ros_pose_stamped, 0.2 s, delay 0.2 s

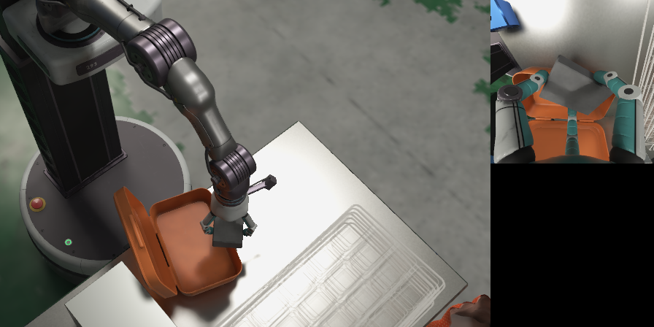R 527 12 85, 1 0 -100, 73 -69 1, 67, tips 0 -42 123, 34 20 123, -34 20 123. Camera 943 -397 1417, -33 34 -88, 66 75 5
pose: {position: {x: 0.5272, y: 0.0123, z: 0.0854}, orientation: {x: 0.918, y: 0.396, z: 0.004, w: 0.002}}
gripper: {position: 0.0668}
thumb: {thumb_x: 0.0000, thumb_y: -0.0417, thumb_z: 0.1231}
index: {index_x: 0.0340, index_y: 0.0196, index_z: 0.1232}
middle: {middle_x: -0.0341, middle_y: 0.0197, middle_z: 0.1232}

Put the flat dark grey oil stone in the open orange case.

pose: {position: {x: 0.5309, y: -0.0565, z: 0.0724}, orientation: {x: 0.854, y: 0.520, z: 0.003, w: 0.002}}
gripper: {position: 0.0520}
thumb: {thumb_x: 0.0000, thumb_y: -0.0368, thumb_z: 0.1223}
index: {index_x: 0.0170, index_y: 0.0136, index_z: 0.1201}
middle: {middle_x: -0.0170, middle_y: 0.0137, middle_z: 0.1201}
